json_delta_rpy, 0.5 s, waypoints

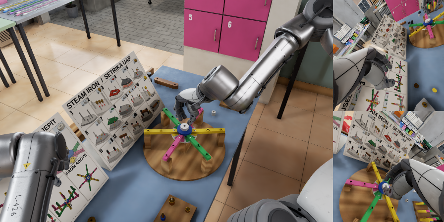R 554 108 189, 0 0 -100, 98 22 0, 19, tips 16 34 133, 25 70 135, 7 69 134, -11 44 71. L 484 533 244, 0 0 -100, -92 40 0, 32, tips 15 -27 134, 25 -75 135, 7 -75 135, -11 -44 71. Base. Camera -8 464 804, 68 -34 -66, -46 -89 -2

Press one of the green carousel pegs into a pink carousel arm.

{"right": {"position": {"x": 91.5, "y": -175.0, "z": -1.1}, "rotation": {"roll": 0.0, "pitch": 0.2, "yaw": 10.1}, "grip": 0.24, "thumb": {"thumb_x": -0.8, "thumb_y": -4.5, "thumb_z": 1.3}, "index": {"index_x": -0.1, "index_y": 1.9, "index_z": 0.9}, "middle": {"middle_x": 0.0, "middle_y": 2.4, "middle_z": 1.1}, "ring": {"ring_x": 0.0, "ring_y": -0.1, "ring_z": 1.4}}, "left": {"position": {"x": 0.0, "y": 0.2, "z": -0.4}, "thumb": {"thumb_x": -0.2, "thumb_y": 0.8, "thumb_z": 0.0}, "index": {"index_x": 0.0, "index_y": 0.8, "index_z": 0.0}, "middle": {"middle_x": 0.0, "middle_y": -0.4, "middle_z": 0.0}, "ring": {"ring_x": 0.0, "ring_y": 0.0, "ring_z": 0.1}}, "base": {"forward": -0.1, "left": 0.2, "turn_left": 0.0}}
